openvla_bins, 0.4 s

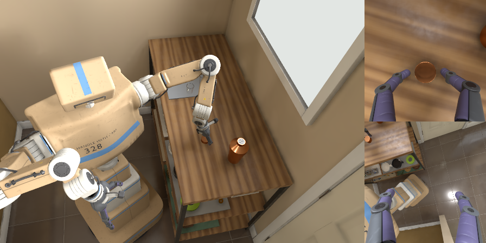R -232 289 967, 22 49 84, -9 87 -48, 126, tips 0 -74 146, 0 74 147. L 128 89 1525, 18 47 87, 48 72 -49, 64, tips 0 41 146, 0 -40 147. Base. Camera 2182, 7 -59 -81

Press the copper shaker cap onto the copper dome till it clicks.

128 128 128 128 128 128 255 128 128 128 128 128 128 128 130 132 128 128 128 130 128 128 128 128 128 128 128 128 128
